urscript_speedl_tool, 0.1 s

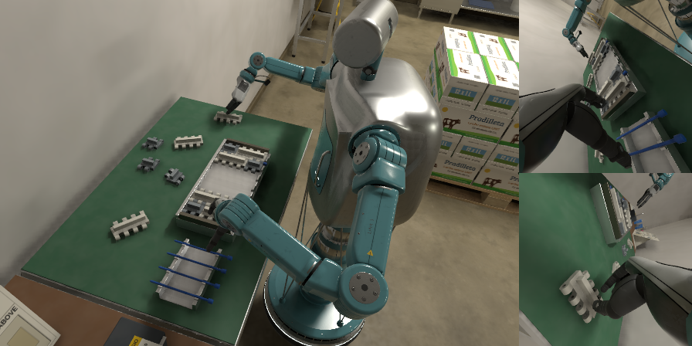R -52 861 1320, -47 88 9, -20 0 -98, 10, tips 15 29 124, 15 64 125, 6 44 75. L -58 784 632, -42 91 0, -2 -1 -100, 96, tips 15 12 123, 21 -106 124, 4 -106 125. Base. Camera 911, 6 67 74, 100 -8 0

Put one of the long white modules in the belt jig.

speedl(in_tool([0.027, 0.001, 0.046, 0.00, 0.00, 0.00]), a=5) # right
rq_move(228) # right
set_thumb([0.000, 0.000, 0.000]) # right
set_index([0.000, 0.000, 0.000]) # right
set_middle([0.000, 0.000, 0.000]) # right
speedl(in_tool([0.000, 0.000, 0.000, 0.00, 0.00, 0.00]), a=5) # left
rq_move(0) # left
set_thumb([0.000, 0.000, 0.000]) # left
set_index([0.000, 0.000, 0.000]) # left
set_middle([0.000, 0.000, 0.000]) # left
set_base([0.000, 0.000, 0.00])
